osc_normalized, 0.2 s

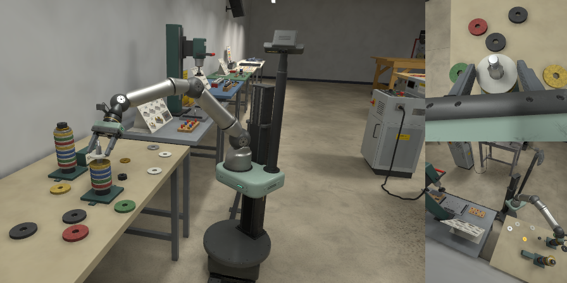R 777 -48 187, 62 39 -68, 53 -85 0, 66. Base. Camera 1170 996 601, -65 -69 -33, -74 67 3

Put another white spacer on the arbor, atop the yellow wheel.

[-0.003, -0.001, -0.116, 0.000, 0.000, 0.000, -0.02, 0.000, 0.000, 0.000]
